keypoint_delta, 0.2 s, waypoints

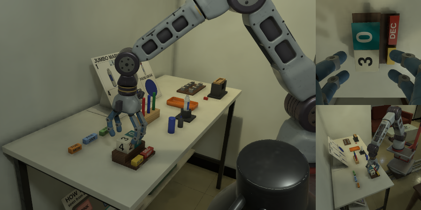R -85 439 817, -2 100 1, 87 2 -49, 67, tips 18 -42 147, 18 42 146, -18 42 146, -18 -42 147. Base. Camera 536, 2 37 93, 100 -5 0

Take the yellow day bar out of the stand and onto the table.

R536485476471487514477509511t500500500i500500500m500500500r500500500 B500500500
